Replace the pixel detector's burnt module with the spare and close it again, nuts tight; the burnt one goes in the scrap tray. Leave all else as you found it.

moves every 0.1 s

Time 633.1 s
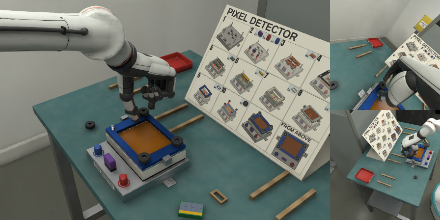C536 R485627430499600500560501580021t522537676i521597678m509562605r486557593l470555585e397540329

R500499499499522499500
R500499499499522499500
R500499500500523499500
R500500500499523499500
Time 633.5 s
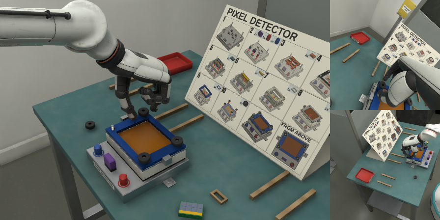C536 R485627430499600501586501551021t522536676i521597678m509562605r486557593l470555585e397540328

R501500500499525499500
R501499500499532499500
R500499500499537500500
R500500501499542500500
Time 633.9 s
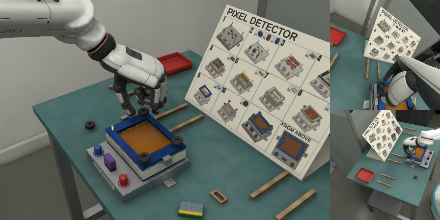C536 R485627430499600501599500514021t522536676i521597678m509562605r486557593l470555585e402540334

R501501501498545500500
R501500501498548500500
R500500501498548500500
R500501500499548501500
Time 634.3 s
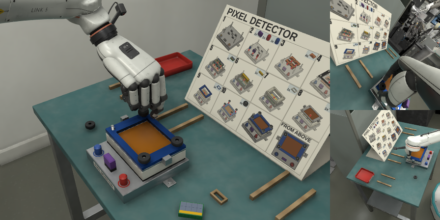C536 R485627430501600501580500439021t522536676i521597678m509562605r486557593l470555585e411543354

R500501499499547501500
R500501499499540501500
R500501500499530502500
R500501500499517502500t500504500i500496500
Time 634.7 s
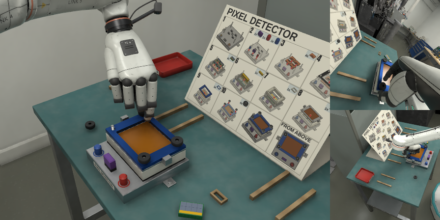C536 R485627430501600501532501405021t522536676i521597678m509562605r486557593l470555585e420550369

R500501499499506501500i500495500
R499500498t500504500i500495500
Rt499504500i500495500
Ri500495500
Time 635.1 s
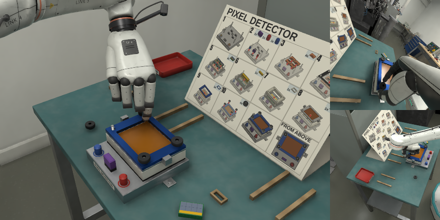C536 R485627430500600500526500404014t522542676i521591678m509562605r486557593l470555585e421551371

Rt500503500i501495500
Rt500504500i500495500
Rt501500500i500498500
Rt501503499i501495498m500500499r500500499l500501499
Rt501507498i502492497m500500496r500500496l501501496
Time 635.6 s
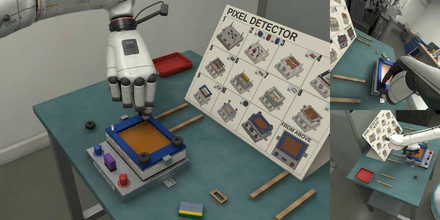C536 R485627430500600500527500404010t521544676i522587678m509562605r486557593l470556584e421551371

R500499499500498500500t501510498i502490497m500500495
R500499499500492500500m500500495r500500496l501501496
R500499499500484500500m500500496r500500496l500501496
R500499499500476500500i501490497m500500496r500501496
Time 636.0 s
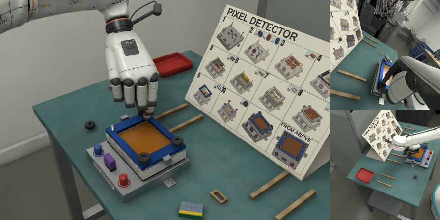C536 R485627430499600500539500408009t522545676i523587678m509562599r486557588l471557579e419550368

R500499499501471499500m500500496r500501496l500501497
R500499498501470499500m500500496r500501496l500501497
R500498498500469500500m500500496r500501496l500501497
R500499499500469500500m500500496r499501497l500501497
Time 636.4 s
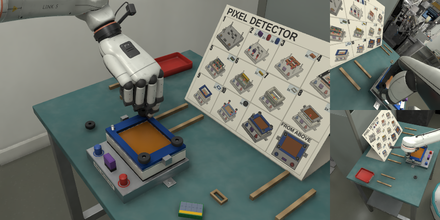C536 R485627430499600499576500434009t522544677i522587678m509562594r486558582l470558575e412544357

R500499499501469499500t500509497m500500496r499501497
R500499498501470499500
R500499498501470499500m500502498r500502499l500501499
R500498499501469500500
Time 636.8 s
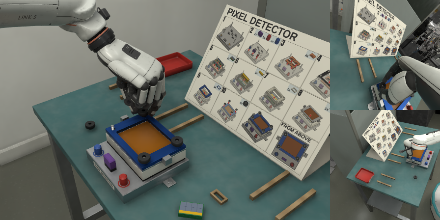C536 R485628430499600499598500482009t522544676i522587678m509564589r486560580l469560572e406541343

R500498498501469500500
R500498498501470499500
R500498498502470499500
R500499499502470500500
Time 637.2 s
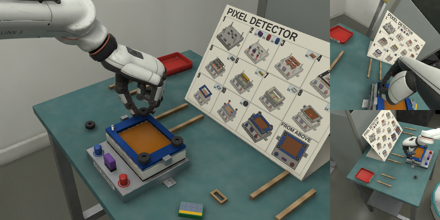C536 R485627430500600499596501529010t523544676i522587678m509564589r486561580l469560572e400540332

R500499499501471501500
R500498498501473500500
R500498498501476500500
R500499498501478500500
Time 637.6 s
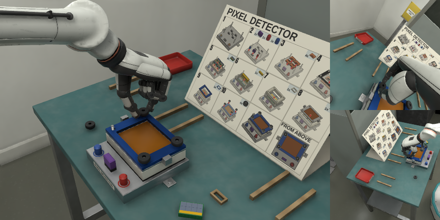C536 R485627430500600498577501564010t522545676i522587678m509564589r486561580l469560572e397540329

R501499498501478501500
R501498498501478501500
R500498498501478501500
R500499498501478501500
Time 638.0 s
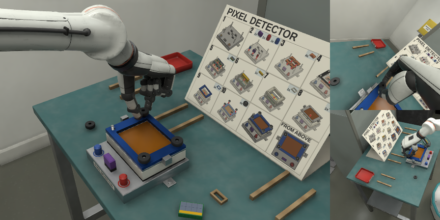C536 R484627430501600498550501586009t523545676i522587678m509564589r486561580l469560572e398540330

R500499499501477501500t498508498
R500498499501475501500
R500498499501474501500
R500499499500472502500
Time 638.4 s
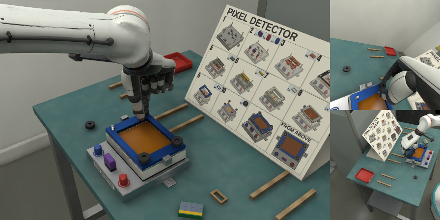C536 R484627430502600499515500599009t522545676i522587678m509564589r486561580l469560572e403540334

R501499499500470502500
R501499499500469502500
R500499499500469502500
R501499499500475502500
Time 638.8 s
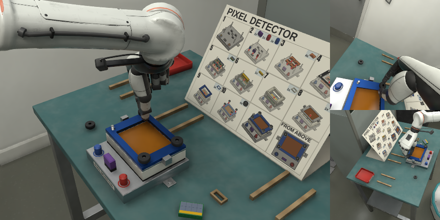C536 R484627430502600500469500595009t522545676i522587678m509564589r486561580l469560572e414541342

R501499499500482502500
R500499499499490501500
R500499499499496501500
hold
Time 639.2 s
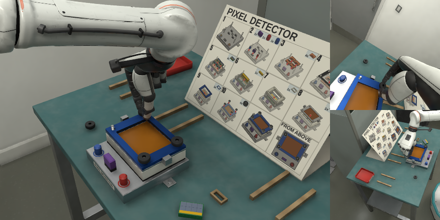C536 R484627430501600500457501590009t522545676i522587678m509564589r486561580l469560572e419543345

hold
Rt499504499i501494499
Rt500501500i500499500
Rt500499500i500501500
Rt500498500i500501500
Rt500498500i500502500
Rt500497500i500502500
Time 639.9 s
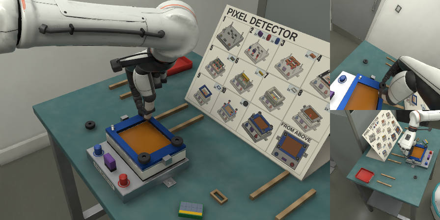C536 R484627430501600500457501590013t522543676i522590678m509564589r486561580l469560572e420543345

Rt499495500i499507499m500500503r500498503l500499502
Rt499495500m500498509r500499505l501497507
Ri499504500m500499506r500499505l500498504
Rt500498500m500499509r500498509l501498507
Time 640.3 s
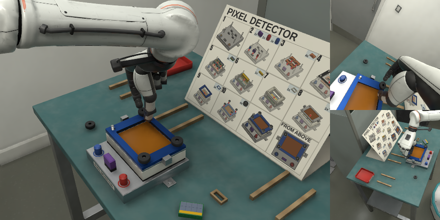C536 R484627430501600500457501590020t521538676i521597678m509563595r486559584l470557577e420543345

R500499499500505500500m499501505l501498506
R500499499500514500500m499500503r500499506l501499505
R499499499500523500500m500500503r500500503l500500503
R499499499500531499500m500500503
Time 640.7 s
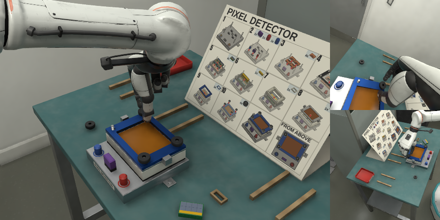C536 R484627430499600499476501597022t521537676i521597678m509562601r486557593l470556584e415542342

R499499499501535499500m500500503
R499498499501532499500m500500502
R499498499501528498500m500499502
R499498499500526498500
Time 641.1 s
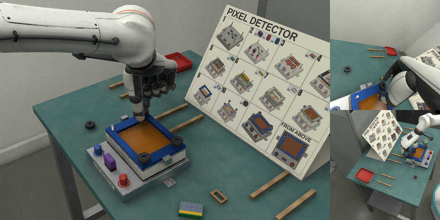C536 R484627430499600499524501597021t521537676i521597678m509562605r486557594l470556585e403540335

R499499499500525499500
R499499499500524499500
R500499499500522498500
R500499500500522498500
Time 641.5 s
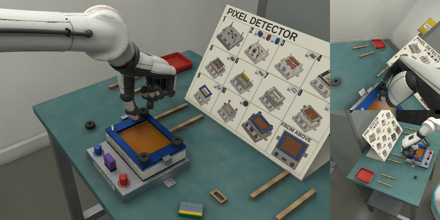C536 R484627430499600499558501582021t521537676i521597678m509561605r486557594l470556585e398540330

R500499500500521499500
R499499500500522499500
R500499500499523499500
R500500500499523499500
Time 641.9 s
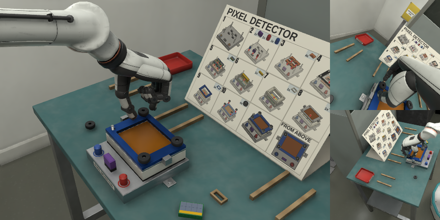C536 R484627430499600500582501558021t521537676i521597678m509561605r486557594l470556585e397540328

R501500500499523499500
R500499500499526499500
R500499500499532499500
R500500500499537499500
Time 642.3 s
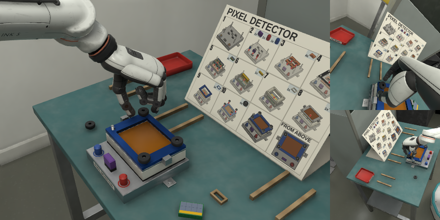C536 R484627430499600501597501526021t521537676i521597678m509561605r486557594l470556585e400540332

R501500500499542500500
R501500500499546500500
R501500500498547501500
R500501499498548501500
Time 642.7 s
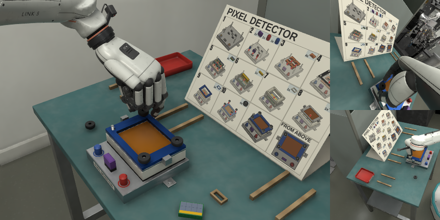C536 R485627430500600502592500462021t521537676i521597678m509561605r486557594l470556585e408542349

R500502499498548501500
R499501500499548501500
R499501500499538501500
R500501499499529501500
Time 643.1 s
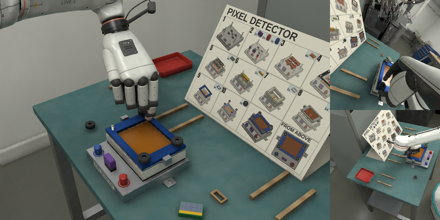C536 R485627430501600501540501408021t521537676i521597678m509561605r486557594l470556585e418549367

R500501499499516502500t500504501i500495500
hold
Rt500504500i500494500
R500499499500500500500t500506500i500494500
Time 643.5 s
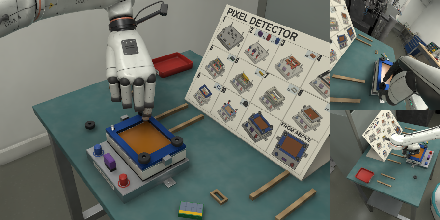C536 R485627430500600500527500404015t521540677i522592678m509561605r486557594l470556585e421551370

Ri500494500
Rt500505500i501494500
Rt500502499i500497499
Rt501506498i501494498m500500499r500500499l500500499
Rt501510497i501491497m500500496r500500496l500500496
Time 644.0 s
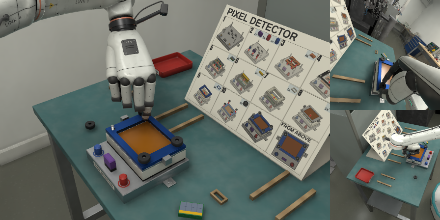C536 R485627430500600500526500404010t521543677i522588678m509561605r486557593l470556585e421551370

Rt501511497i502490497m500499495l501500496
R500499499500497500500m500500495r500500496l501501496
R500499499500491500500i501490497m500500495r500500496l501501496
R500499498500483500500m500500496r500501496
